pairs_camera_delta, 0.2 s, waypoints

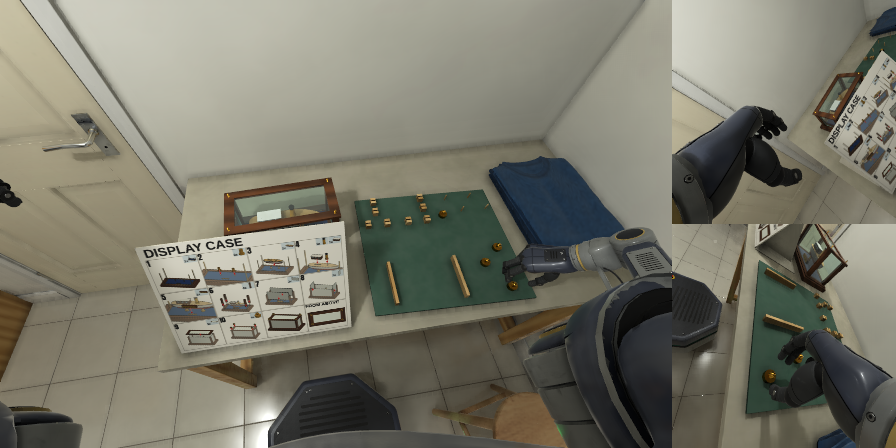R 481 144 768, -1 55 84, -95 -27 17, 41, tips 15 18 125, 24 75 125, 6 75 125, -10 40 66, -22 39 60. L -458 1 382, 8 38 92, -36 87 -33, 66, tips 15 -6 125, 21 -87 125, 4 -87 125, -12 -88 122, -27 -89 109. Base. Head -9 56. Camera 1579, 0 -55 -83

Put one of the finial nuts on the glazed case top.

R: position x=+0 y=+3 z=+5 grip=-3 thumb thumb_x=+0 thumb_y=+1 thumb_z=+0 index index_x=+0 index_y=-1 index_z=+0 middle middle_x=+0 middle_y=-1 middle_z=+0 ring ring_x=+0 ring_y=+0 ring_z=+1 little little_x=+0 little_y=+0 little_z=+0 | L: position x=+0 y=+0 z=+0 rotation rx=+0.0 ry=+0.1 rz=+0.0 thumb thumb_x=+0 thumb_y=+0 thumb_z=+0 index index_x=+0 index_y=+0 index_z=+0 middle middle_x=+0 middle_y=+0 middle_z=+0 ring ring_x=+0 ring_y=+0 ring_z=+0 little little_x=+0 little_y=-1 little_z=+0 | base forward=+0 left=+0 turn_left=+0.0
